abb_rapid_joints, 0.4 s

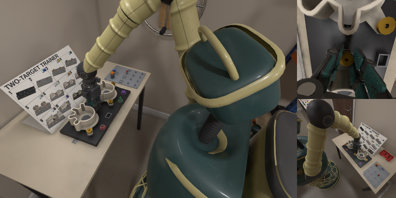R joints 155 -2 18 119 -10 -37 117, 610 -62 72, 0 0 -100, -100 2 0, 24. Torso joints 420. Base. Camera 101 324 737, 31 -64 -70, -85 -51 9
MoveAbsJ [155.2,-1.8,18.5,119.1,-10.1,-37.3,117.0], vmax, fine, tool0;
g_MoveTo 23.7;
Set_torso [419.9];
Set_base [0.0,0.0,0.0];

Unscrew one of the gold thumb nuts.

MoveAbsJ [154.8,-0.4,19.4,119.0,-12.8,-37.8,112.1], vmax, fine, tool0;
g_MoveTo 0.0;
Set_base [0.1,0.0,0.0];
